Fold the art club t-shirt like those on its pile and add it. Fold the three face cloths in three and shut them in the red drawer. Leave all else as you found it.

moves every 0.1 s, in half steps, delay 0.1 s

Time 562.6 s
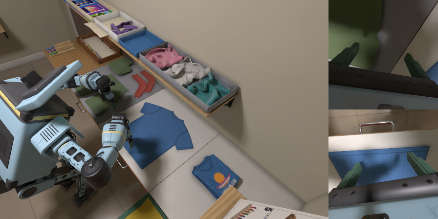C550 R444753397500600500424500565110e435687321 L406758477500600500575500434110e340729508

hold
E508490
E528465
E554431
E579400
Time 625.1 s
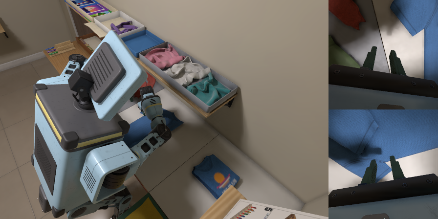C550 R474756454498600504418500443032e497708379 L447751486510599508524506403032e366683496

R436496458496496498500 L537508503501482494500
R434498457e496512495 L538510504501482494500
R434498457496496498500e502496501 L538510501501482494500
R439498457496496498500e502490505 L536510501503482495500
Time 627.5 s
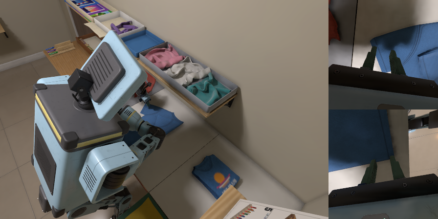C550 R428763423500600500423500436032e491714379 L474762484519597517563501423032e390692493

R499534502 L510534516501502498500
R497522501 L506520510
hold
L500500500
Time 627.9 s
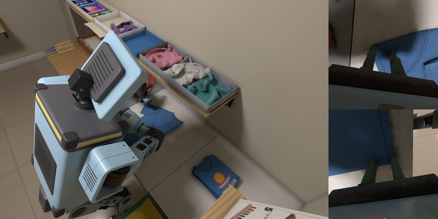C550 R428769424500600500423500436032e490716378 L476768487520597517563500422032e392695492

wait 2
R500502500 L500502500
R500504500 L500504500
R500506500498500499500 L502506501
R500508500 L502506501
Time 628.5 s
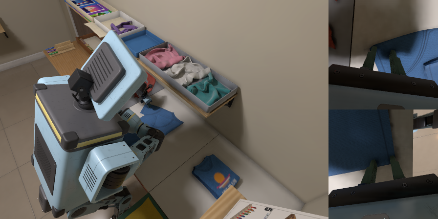C550 R428769424500600500423500436032e490717378 L476768487520597517563500422032e392695492

L502508501
hold
R502506501
hold
hold
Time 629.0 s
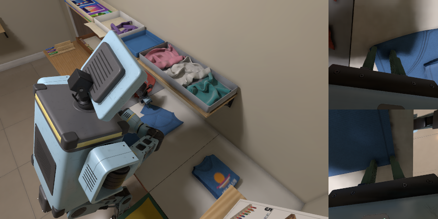C550 R428769424500600499423500436032e489716378 L476769487520596517563501422032e392696492

R500506500500500500495 L499506502498500499495
R502506501 L500506500
R504504502500500500494 L502508496500500500496
R505504503
R505506503500500500495 L503506495499500502495
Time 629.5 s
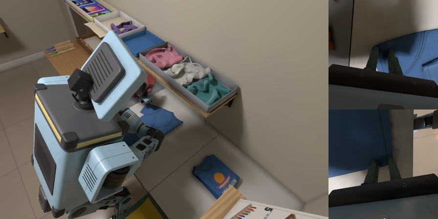C550 R428769424500600499423500436023e490717378 L476769487521596517563500422023e392696492

R505506503 L503506495
R505506503500500500495 L505508496500500500495
R507506504 L505506496
R505506503500500500496 L502506496498500499496
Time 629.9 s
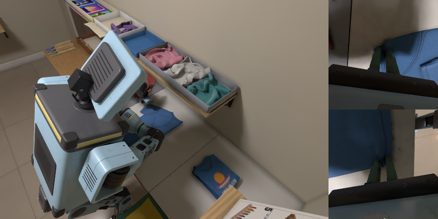C550 R428769424500600499423500436013e490716378 L477769486520596517563500422013e393696492

R505506503 L502508496
R505506503501500498497 L502508496499500502497
R504506505 L503506495
R505506503 L503508495
